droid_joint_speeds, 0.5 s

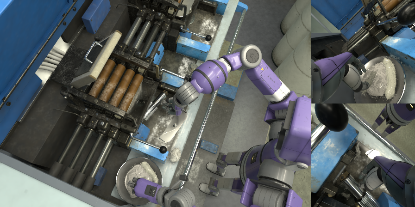R joints 125 22 -105 87 104 -76 -116, 523 -38 48, 80 6 -60, -60 6 -80, 5, tips 14 37 124, 23 57 126, 6 58 125, -10 40 66. L joints 143 76 -119 119 64 -65 50, 469 334 75, 29 10 -95, -95 -5 -29, 31, tips 15 -24 124, 24 -69 125, 6 -70 125, -10 -40 66. Torso joints 541. Base. Camera 385 346 1067, 16 -34 -93, -92 -40 -1

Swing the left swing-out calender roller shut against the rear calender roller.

[0.01, -0.04, -0.21, 0.07, -0.60, 0.31, 0.54, 0.93, 0.003, -0.002, 0.001, 0.000, 0.000, 0.000, 0.000, 0.000, 0.000, 0.000, 0.000, 0.000, 0.20, -0.14, 0.28, -0.18, 0.43, -0.18, -0.39, 0.68, 0.000, 0.000, 0.000, 0.000, 0.000, 0.000, 0.000, 0.000, 0.000, 0.000, 0.000, 0.000, 0.000, 0.000, 0.000, 0.000]
